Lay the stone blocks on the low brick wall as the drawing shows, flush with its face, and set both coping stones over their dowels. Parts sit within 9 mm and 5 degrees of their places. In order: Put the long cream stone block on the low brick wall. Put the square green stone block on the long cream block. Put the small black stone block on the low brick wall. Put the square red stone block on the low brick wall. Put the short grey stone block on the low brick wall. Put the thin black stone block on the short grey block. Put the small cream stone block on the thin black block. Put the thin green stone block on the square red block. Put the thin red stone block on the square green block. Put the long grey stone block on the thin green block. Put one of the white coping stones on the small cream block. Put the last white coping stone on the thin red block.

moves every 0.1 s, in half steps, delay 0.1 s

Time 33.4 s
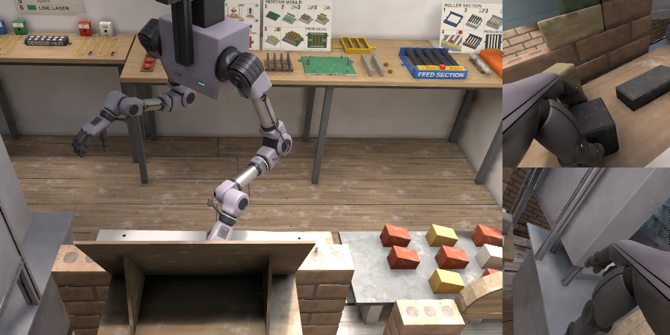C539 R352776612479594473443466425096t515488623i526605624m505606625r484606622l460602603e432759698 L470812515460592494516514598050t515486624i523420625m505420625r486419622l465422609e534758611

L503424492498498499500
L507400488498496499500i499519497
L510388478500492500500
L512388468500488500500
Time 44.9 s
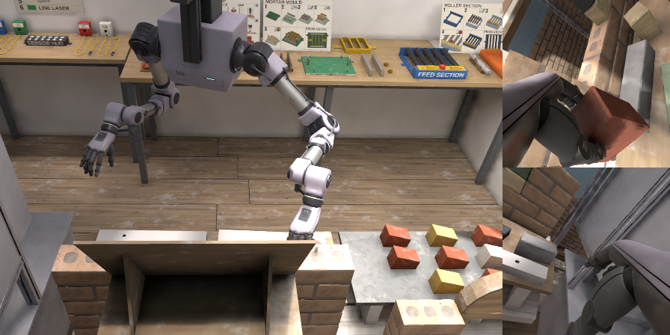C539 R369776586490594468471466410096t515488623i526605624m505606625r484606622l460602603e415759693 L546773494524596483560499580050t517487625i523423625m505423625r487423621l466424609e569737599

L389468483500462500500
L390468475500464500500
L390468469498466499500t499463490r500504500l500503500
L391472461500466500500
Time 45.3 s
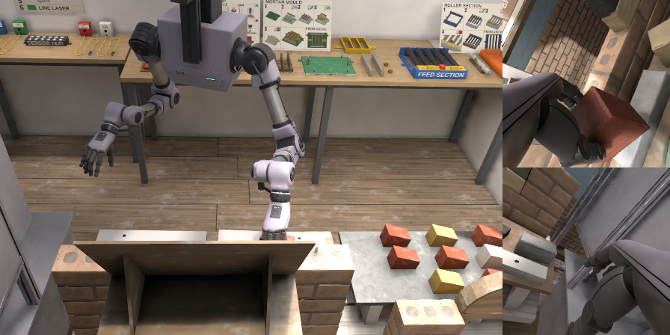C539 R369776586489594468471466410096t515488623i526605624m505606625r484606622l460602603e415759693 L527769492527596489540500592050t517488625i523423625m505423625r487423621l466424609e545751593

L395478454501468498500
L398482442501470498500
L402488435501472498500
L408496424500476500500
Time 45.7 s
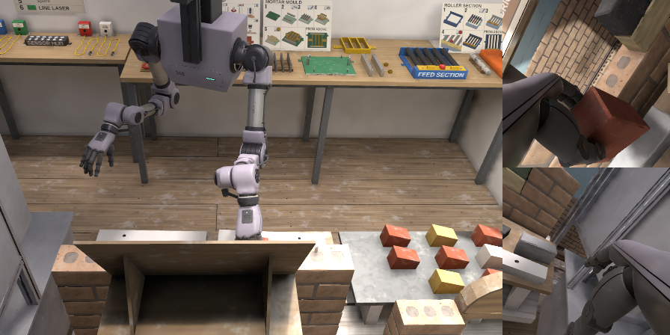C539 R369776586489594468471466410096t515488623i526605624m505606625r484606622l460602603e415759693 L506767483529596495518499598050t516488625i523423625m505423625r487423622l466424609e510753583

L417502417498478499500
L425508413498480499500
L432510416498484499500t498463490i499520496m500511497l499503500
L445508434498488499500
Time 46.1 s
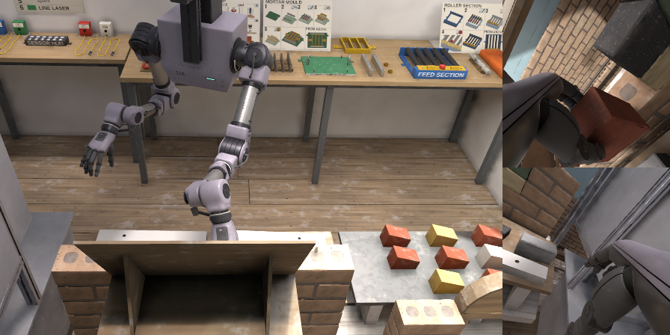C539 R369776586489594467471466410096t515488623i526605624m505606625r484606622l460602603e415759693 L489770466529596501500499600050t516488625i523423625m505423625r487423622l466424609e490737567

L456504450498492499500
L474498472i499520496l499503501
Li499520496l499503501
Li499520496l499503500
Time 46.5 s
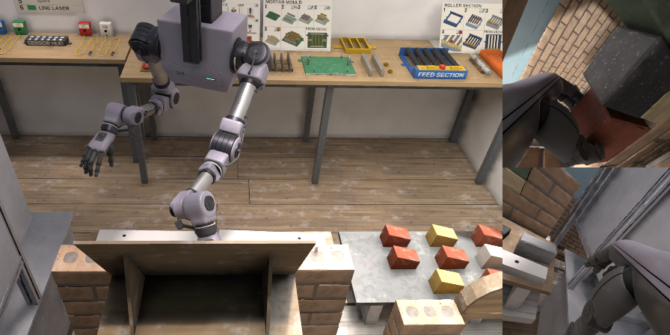C539 R369776586490594467471466410096t515488623i526605624m505606625r484606622l460602603e415759693 L483772459529596502496500600050t515488625i523423626m505422625r486422622l466423609e486729562

Li499520496l499502500
Ll499502500
Lt500463490l499503500
L496492494t501463490l499503500
L492498493l499503500
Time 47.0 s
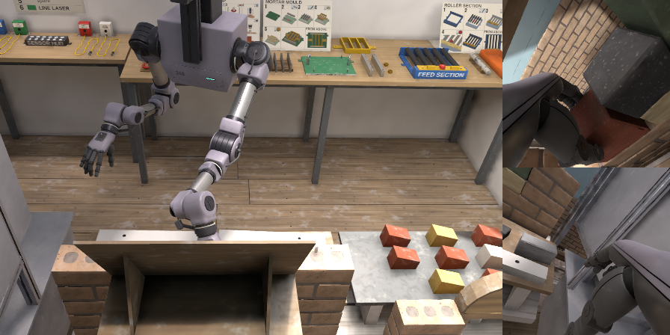C539 R369776586490594467471466410096t515488623i526605624m505606625r484606622l460602603e415759693 L483772460529596501497500600050t514488625i523423626m505422626r486422622l466422609e486729562

L490502492501502498500l499503500
L492504493l499503500
L496500494l499503500
Ll499503500
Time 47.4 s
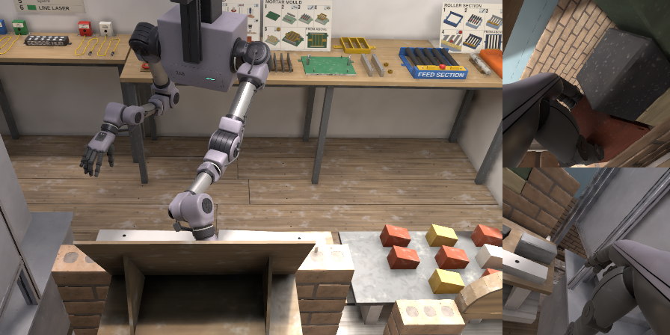C539 R369776586490594467471466410096t515488623i526605624m505606625r484606622l460602603e415759693 L482773459530595501498499600050t514488625i523423626m505422626r486422622l466423609e485728561

Ll499503500
Ll499504500
Ll499504500
Lt502462490l499504500
Lr500505499l499504500
L498490493l499504500
L496488492l498504500
L498488493l498504501
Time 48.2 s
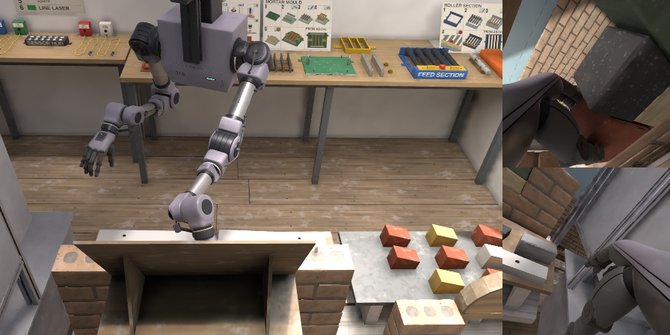C539 R369776586490594467471466410096t515488623i526605624m505606625r484606622l460602603e415759693 L482774459530595501497499600050t515488625i523423626m505423626r486422622l466423609e485727561

Ll498503501
Ll498503500
L499498496t501467492i499518496m500510497r500504499l498502500
L499496496t500484498i500508499m500505499r500502500l499501500
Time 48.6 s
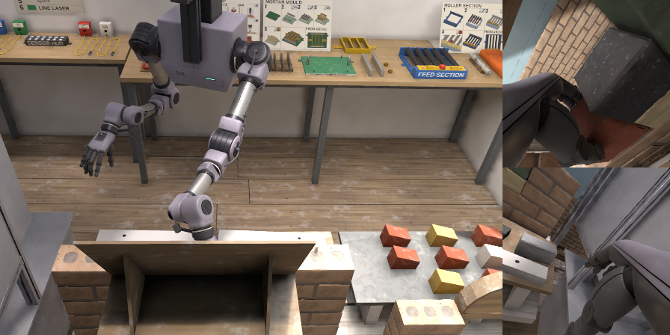C539 R369776586490594467471466410096t515488623i526605624m505606625r484606622l460602603e415759693 L482774458530595501497499600050t515488625i523423626m505422626r486422622l466423609e485727560

Lt500501500i500499500m500499500r500499500l500500501
L499490497
L498490499i500499500m500499500r500499500l500499500
L501482503t500499500i500499500m500499500r500499500l500498499
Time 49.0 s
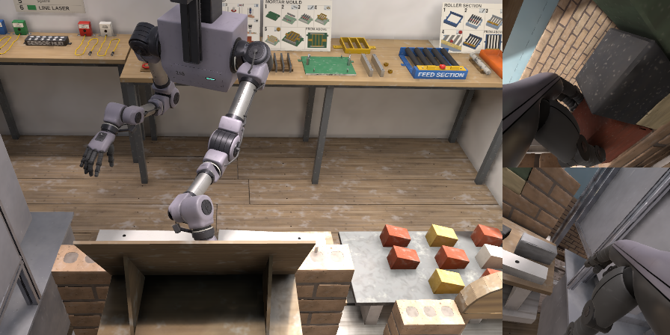C539 R369776586490594467471466410096t515488623i526605624m505606625r484606622l460602603e415759693 L482773458530595501498500600054t515491625i523422626m505422626r486422622l466423610e485726560

L502462507t500499500i500498500m500497500r500498500l499497499
L505440521499502502500t500504500i500495500m500494500r499494500l499495500
L511428540496506505500t500505500i501492500m500492500r499491500l498492500
L519438571495508509500t500506500i501489500m500490500r499490500l498493500
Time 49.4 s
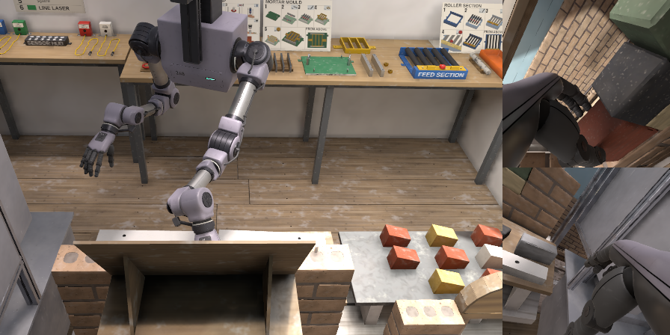C539 R369776585490594467471466410096t515488623i526605624m505606625r484606622l460602603e415759693 L482765459530595500498501600057t515491625i524419626m505419626r486419622l465420609e485728562

L524458592492510510500t500507500i501490500m500490500r499490500l498493499
L527478608491514512500t500508500i501490500m500489500r499489500l498493498
L525498613491516514500m500493500r499493500
L523514614491516514500m500497500r500497500l499496499
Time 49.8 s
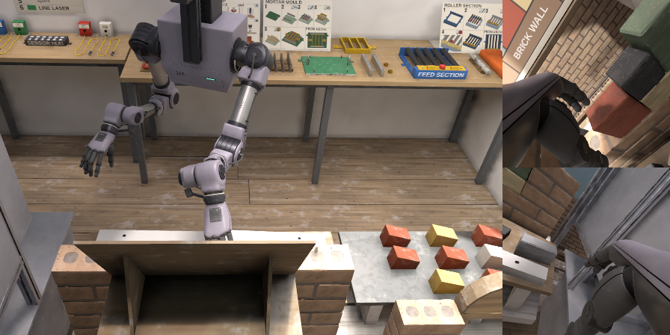C539 R369776586490594467471466410096t515488623i526605624m505606625r484606622l460602603e415759693 L486755475522597491505507600079t515500625i525406626m505406626r485406622l463410608e488744575

L518524615491516514500
L514532614488516515500l500498499
L512538608488518517500
L516542608487518519500
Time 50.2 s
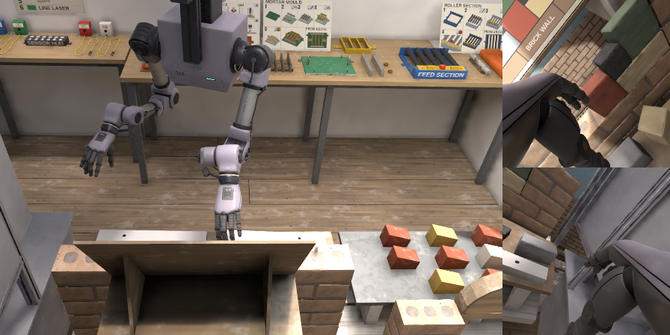C539 R369776586490594467471466410096t515488623i526605624m505606625r484606622l460602603e415759693 L490758498511598481516517597085t515503625i525403626m505403626r485403622l462406607e495758598

L521542607487520519500l500500501
L521540607488518515500l500501501
L520540609491514512500l500500501
L520542605494510511500
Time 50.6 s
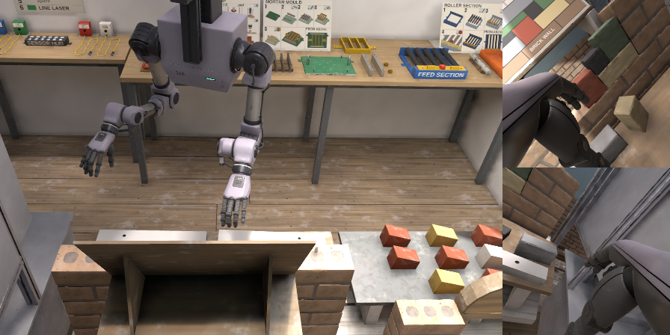C539 R369776586490594467471466410096t515488623i526605624m505606625r484606622l460602603e414759693 L493766519497596471526529592085t515503625i525403626m505403626r485403622l462405607e509765626

L519542600497506508500
L517534583498504506500
L511526564
L507516539
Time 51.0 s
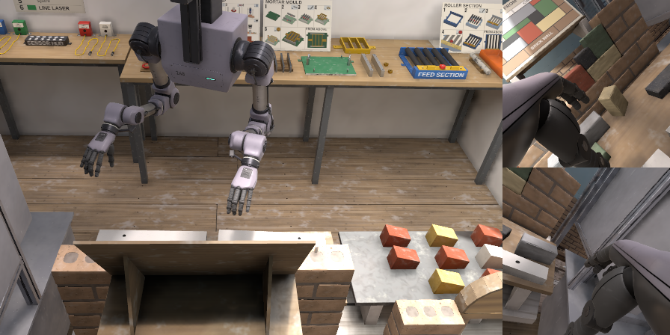C539 R369776586490594467471466410096t515488623i526605624m505606625r484606622l460602603e415759693 L497773539490594468529534590085t515503625i525403626m505403626r485403622l462406607e520761652

hold
hold
hold
hold
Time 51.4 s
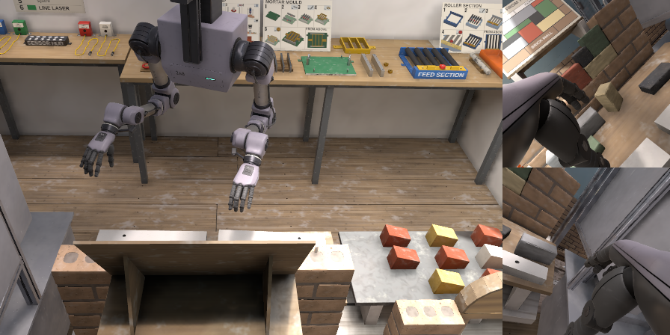C539 R369776586490594467471466410096t515488623i526605624m505606625r484606622l460602603e415759693 L498775544490594467529534589085t515503625i525403626m505403626r485403622l462406607e521759658

hold
L499502502
L499504504
hold
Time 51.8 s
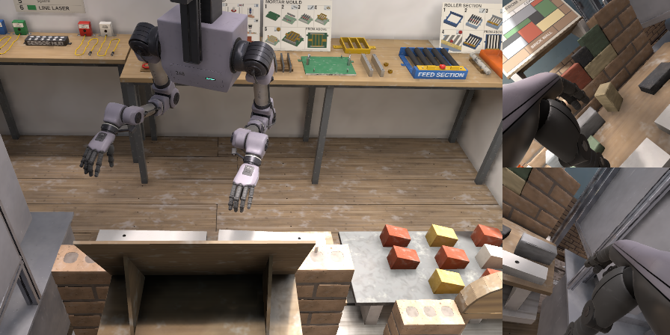C539 R369776586490594467471466410096t515488623i526605624m505606625r484606622l460602603e415759693 L498775544490594468529534590085t515503625i525403626m505403626r485403622l462406607e521759658

hold
hold
hold
B505505508
B514515522
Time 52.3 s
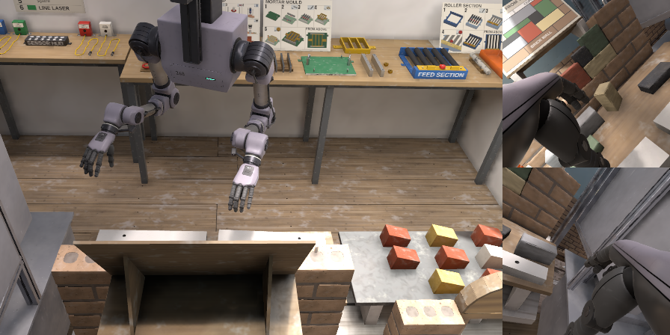C539 R369776586490594467471466410096t515488623i526605624m505606625r484606622l460602603e415759693 L497776545490594468529534590085t515503625i525403626m505403626r485403622l462406607e521759659

B524527540
B533537554
B539544564
B541547568
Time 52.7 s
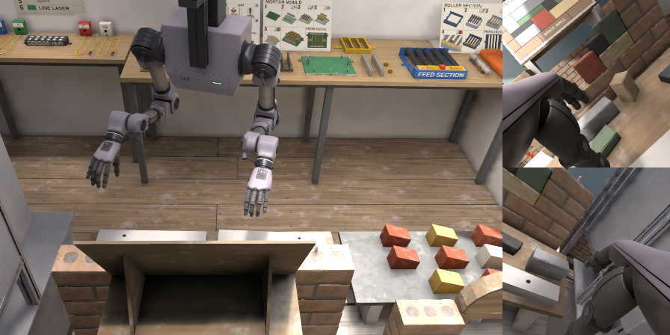C539 R382776566493594467480466408096t515488623i526605624m505606625r484606622l460602603e418759678 L514776538493594467520534592085t515503625i525403626m505403626r485403622l462406607e526759654

B539546567
L501502503 B536542561
B528532548
B520522534
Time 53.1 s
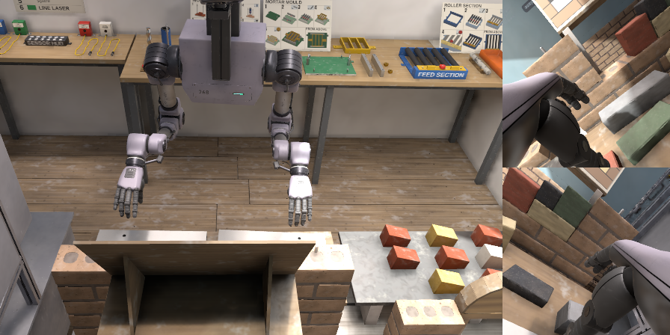C539 R414776532499594466498466406096t515488623i526605624m505606625r484606622l460602603e428759648 L549776528499594466503534594085t515503625i525403626m505403626r485403622l462406607e539759645

B509510516
hold
hold
hold
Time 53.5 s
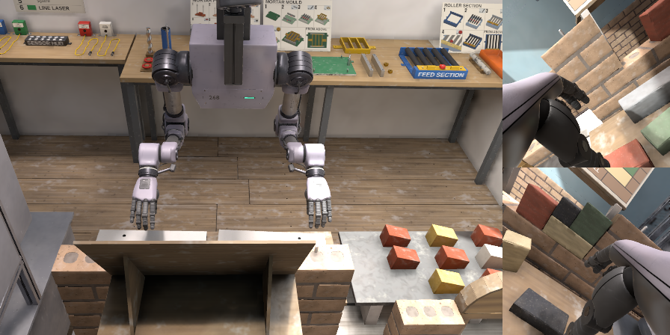C539 R425776522501594466503466406096t515488623i526605624m505606625r484606622l460602603e432759639 L560776528501594466497534594085t515503625i525403626m505403626r485403622l462406607e544759643

hold
hold
hold
hold
